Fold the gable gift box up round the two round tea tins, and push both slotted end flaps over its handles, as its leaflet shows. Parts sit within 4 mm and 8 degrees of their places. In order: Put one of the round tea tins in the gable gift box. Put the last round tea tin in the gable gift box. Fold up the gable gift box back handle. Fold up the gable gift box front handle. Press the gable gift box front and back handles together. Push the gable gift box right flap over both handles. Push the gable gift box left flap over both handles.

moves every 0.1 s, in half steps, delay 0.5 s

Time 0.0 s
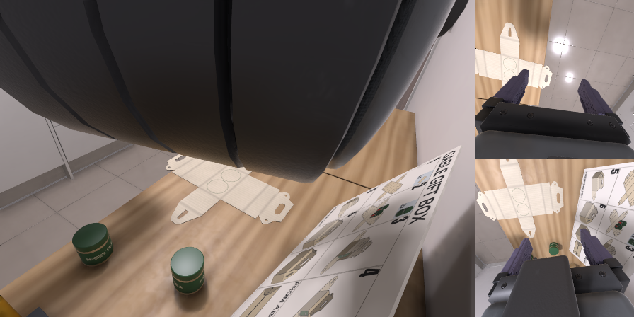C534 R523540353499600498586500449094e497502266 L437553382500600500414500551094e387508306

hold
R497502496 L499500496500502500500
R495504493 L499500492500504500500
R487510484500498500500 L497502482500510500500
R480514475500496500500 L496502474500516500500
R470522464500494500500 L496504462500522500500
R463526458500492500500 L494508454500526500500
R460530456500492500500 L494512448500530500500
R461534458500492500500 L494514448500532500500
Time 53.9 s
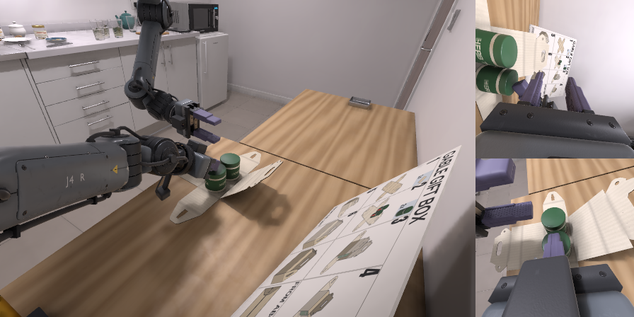C534 R490596376547558567582500443000e450525261 L486578388582505443504400497052e430517476

L463512532503500506507
L463512532503500506500
L463514534503500506506
L462518531503500506500
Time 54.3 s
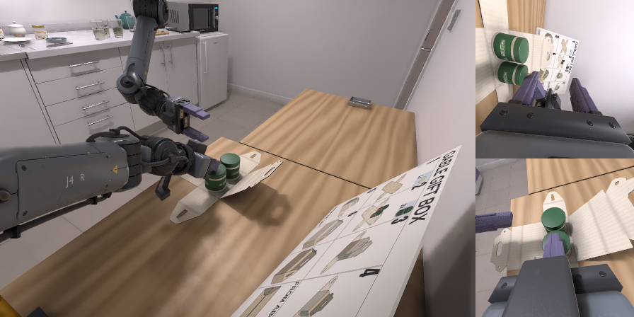C534 R490596376547558567582500443000e450525261 L477580395582509444508400495068e425514479

L463520532505500503507
L465522532505500503500
L466524530503500506506
L470528525503500506500
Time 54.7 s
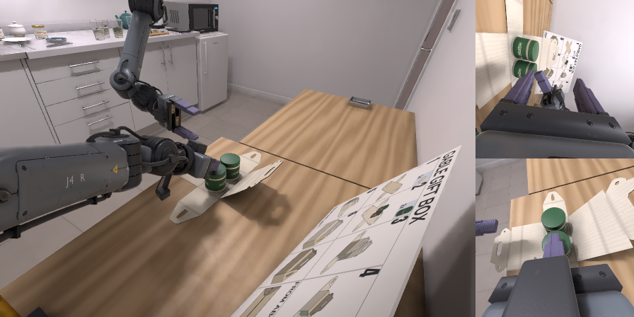C534 R490596376547558567582500443000e450525261 L468583403582514444512401493081e421511482

L471530521503500506500
L473534519505500505500
L475540518505500505500
L480546515503498506500
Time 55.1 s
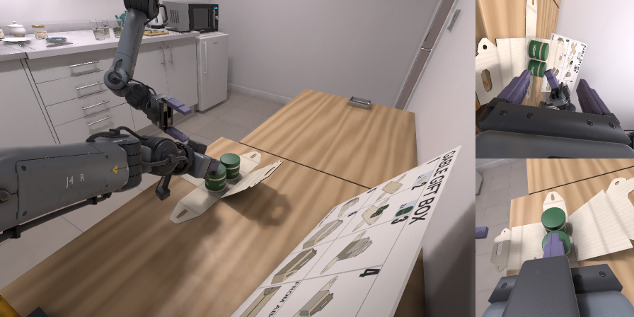C534 R490596376547558567582500443000e450525261 L461587409581518444515402490094e418509483

L487548510503498506500
L498548500
L511544492
L519528481
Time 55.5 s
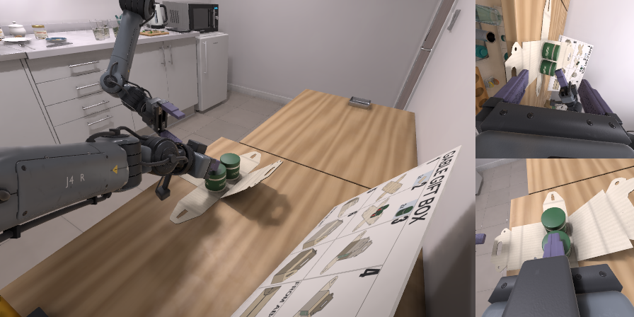C534 R490596376547558567582500443000e450525261 L455596414580523445519403487094e414511480

L527512477
L529504479
L527502481
L520500485
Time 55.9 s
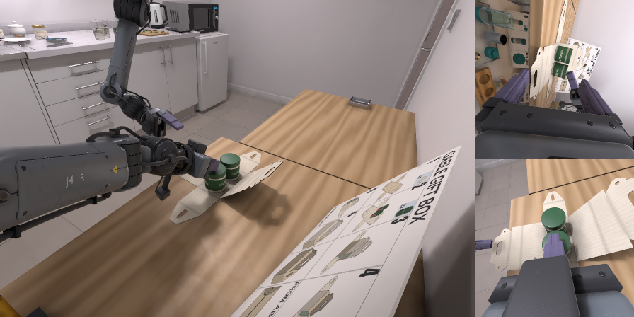C534 R490596376547558567582500443000e450525261 L455605414580525446521403486094e412516473

L513502490
hold
hold
hold
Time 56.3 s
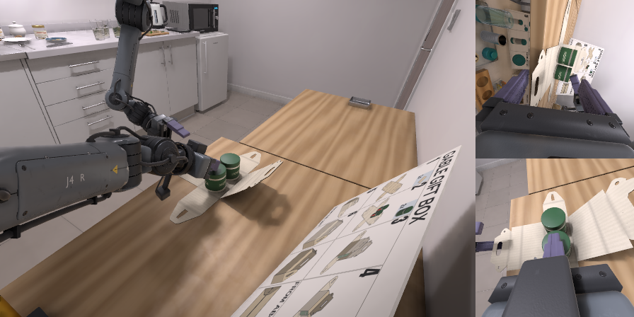C534 R490596376547558567582500443000e450525261 L461606410580525446521403486094e415518471

hold
L500496500500500502500
L500494498
L502490500502500502500
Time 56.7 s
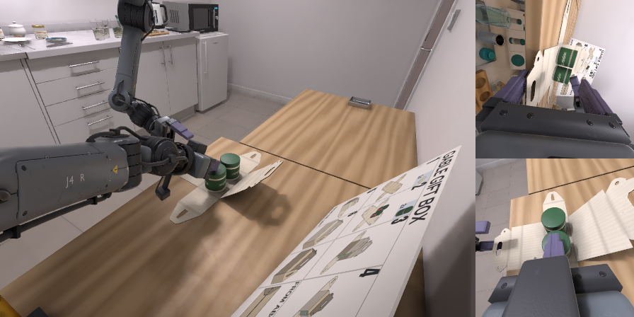C534 R490596376547558567582500443000e450525261 L463607408580526446521403486094e416519471

L502484500505500503500
L502476500505500507500
L503472495505502507500
L505470495505502507500
L505470493506500509500
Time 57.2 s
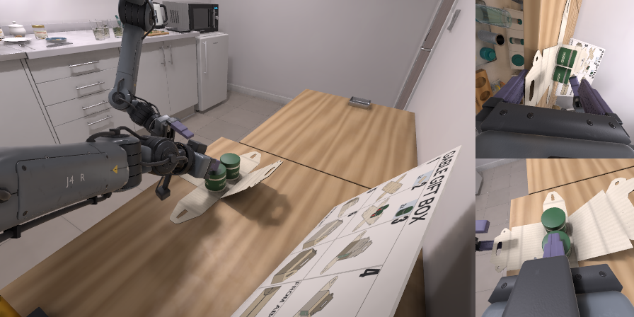C534 R490596376547558567582500443000e450525261 L463605408580527446522404485094e417517473

L507470495506500509500
L511472494506500511500
L513472494508500513500
L513472490508500513500
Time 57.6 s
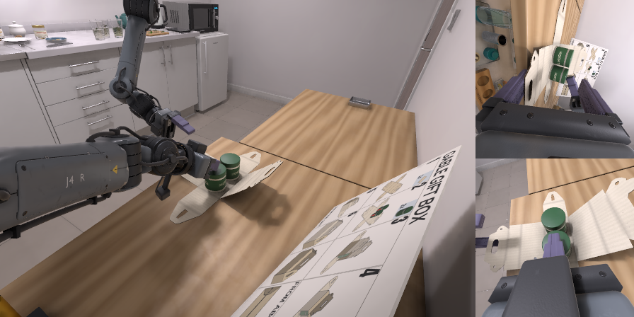C534 R490596376547558567582500443000e450525261 L464600408578533447527406481094e419511481

L514472490508500511500
L514474490508500511500
L516474489508500511500
L518476487508500511500
